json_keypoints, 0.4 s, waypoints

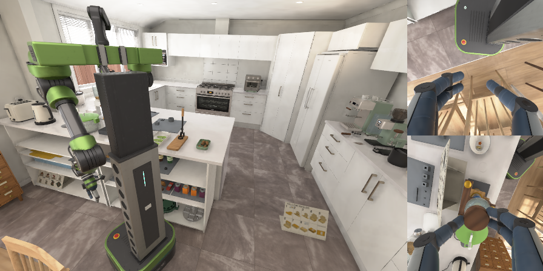R 734 -286 1381, -1 0 -100, -70 72 1, 36, tips 0 -26 144, 12 27 147, -12 27 146. L 37 220 840, 0 0 -100, -100 0 0, 40, tips 0 29 145, 12 -28 146, -12 -28 146. Base. Camera -946 432 1675, 55 -72 -44, -78 -62 4
{"right": {"points": [734.9, -286.6, 1500.8, 753.5, -306.4, 1380.6, 714.5, -266.1, 1381.0], "thumb": [0.0, -25.8, 144.3], "index": [11.5, 27.3, 146.5], "middle": [-11.5, 27.4, 146.4]}, "left": {"points": [37.1, 219.2, 960.1, 7.0, 219.5, 840.2, 66.6, 219.7, 840.0], "thumb": [0.0, 28.8, 145.0], "index": [11.5, -27.9, 146.4], "middle": [-11.5, -27.9, 146.4]}, "base": [0.0, 0.0, 0.000]}

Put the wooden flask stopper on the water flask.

{"right": {"points": [751.9, -260.8, 1489.6, 766.8, -273.2, 1369.4, 736.0, -245.7, 1369.8], "thumb": [0.0, 2.8, 132.7], "index": [11.5, 0.6, 136.7], "middle": [-11.5, 1.6, 137.4]}, "left": {"points": [37.0, 219.1, 960.1, 6.9, 219.5, 840.2, 66.8, 219.7, 840.1], "thumb": [0.0, 29.1, 145.1], "index": [11.5, -27.3, 146.5], "middle": [-11.5, -27.3, 146.5]}}
